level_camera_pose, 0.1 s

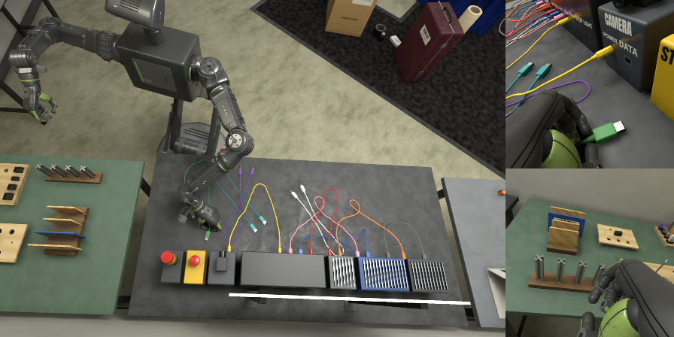R -751 1028 658, 35 93 -14, -35 -1 -94, 4, tips 17 33 106, 18 61 108, 6 44 74, -10 40 66, -21 39 59. L -119 1262 250, -9 92 -38, -98 -1 20, 5, tips 18 -33 106, 18 -61 108, 6 -43 74, -10 -40 66, -22 -39 59. Base. Camera 1258, 5 92 40, 100 -6 0
R312757414535593486465499406004t500500500i500500500m500500500r500500500l500500500 L470816312491592462402499520005t500500500i500500500m500500500r500500500l500500500 B500500500

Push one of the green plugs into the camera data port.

L470816312491592462402499520001t499496500i500505500r500500499
